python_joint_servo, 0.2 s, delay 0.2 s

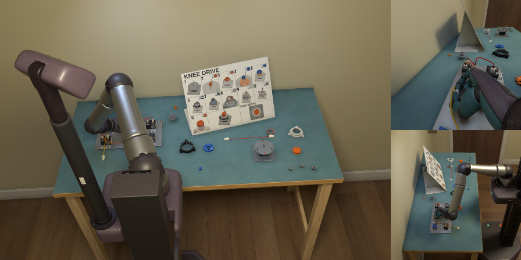R joints -19 72 25 82 84 -72 22, 614 184 37, 67 2 -74, 3 -100 0, 0, tips 19 36 106, 19 54 109, 7 45 63, -10 42 56, -22 42 51. Torso joints 794. Base. Camera -791 -227 1429, 69 4 -72, -1 -100 -7
arm.servo_j([-0.328, 1.260, 0.441, 1.439, 1.466, -1.260, 0.375])
arm.gripper.move(0.000)
arm.move_thumb(0.019, 0.036, 0.106)
arm.move_index(0.019, 0.054, 0.109)
arm.move_middle(0.007, 0.045, 0.063)
arm.move_ring(-0.010, 0.042, 0.056)
arm.move_little(-0.022, 0.042, 0.051)
torso.move(0.794)
base.move(0.000, 0.000, 0.000)

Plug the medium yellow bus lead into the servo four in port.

arm.servo_j([-0.339, 1.292, 0.451, 1.387, 1.514, -1.293, 0.380])
arm.move_thumb(0.020, 0.055, 0.094)
arm.move_index(0.023, 0.035, 0.095)
arm.move_ring(-0.011, 0.043, 0.056)
arm.move_little(-0.021, 0.041, 0.051)
